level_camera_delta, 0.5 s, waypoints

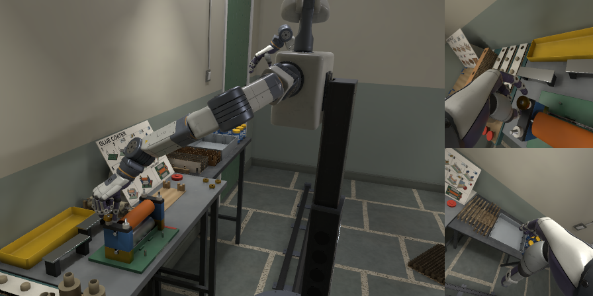R 208 185 1911, 0 100 0, -91 0 40, 96, tips 15 -12 123, 21 106 124, 4 106 125, -13 107 122, -28 104 102. L -327 541 991, 0 100 0, 90 0 44, 8, tips -1 -30 124, 31 -63 125, 6 -45 69, -10 -42 61, -22 -41 55. Base. Camera 701, 1 30 95, 100 -4 0

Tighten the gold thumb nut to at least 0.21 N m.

R501500501 L501499501500500500492t519495498i485505498m500500499r500500500l500500500 B500500500
